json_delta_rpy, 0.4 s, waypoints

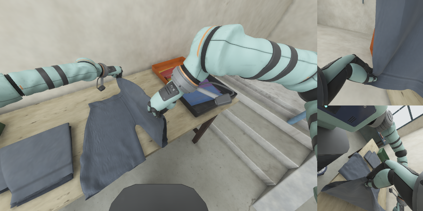R 350 -3 1061, 19 9 -98, -39 92 1, 0, tips 9 34 105, 16 43 105, 1 42 107. L 696 229 954, 56 12 -82, -52 82 -23, 0, tips 13 -31 106, 19 -42 105, 4 -40 107. Base. Head 0 40. Camera 169 0 1320, 64 0 -77, 0 -100 0

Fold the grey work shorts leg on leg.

{"right": {"position": {"x": -0.1, "y": -0.1, "z": 0.2}, "grip": 0.01, "thumb": {"thumb_x": 5.9, "thumb_y": 25.0, "thumb_z": -11.4}, "index": {"index_x": -0.6, "index_y": -14.4, "index_z": -6.7}, "middle": {"middle_x": 3.4, "middle_y": -11.0, "middle_z": -6.0}}, "left": {"position": {"x": 0.0, "y": 0.0, "z": 0.1}, "thumb": {"thumb_x": 1.0, "thumb_y": -16.1, "thumb_z": -5.4}, "index": {"index_x": -1.4, "index_y": 7.9, "index_z": -3.6}, "middle": {"middle_x": 0.6, "middle_y": 5.4, "middle_z": -3.5}}, "base": {"forward": -0.2, "left": 0.3, "turn_left": 0.0}}
